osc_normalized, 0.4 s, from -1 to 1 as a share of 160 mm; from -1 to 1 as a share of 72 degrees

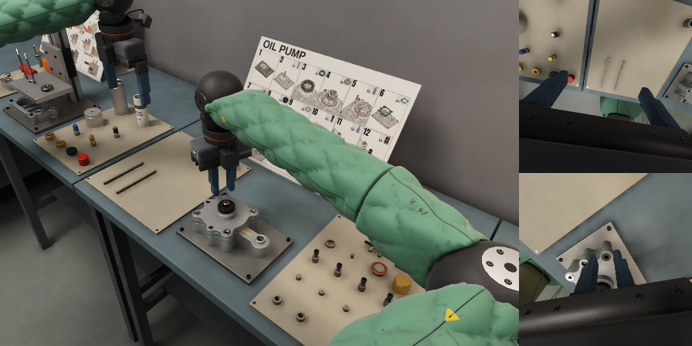R 704 79 857, 0 0 -100, 94 -34 0, 24. L 699 361 982, -1 0 -100, 0 -100 0, 110. Base. Camera 251 -380 1388, 62 50 -61, 64 -77 3

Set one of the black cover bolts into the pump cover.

[0.002, 0.000, 0.042, 0.000, 0.000, 0.000, 0.56, 0.000, 0.000, 0.000, 0.000, 0.000, 0.000, -1.00, 0.000, 0.000, 0.000]
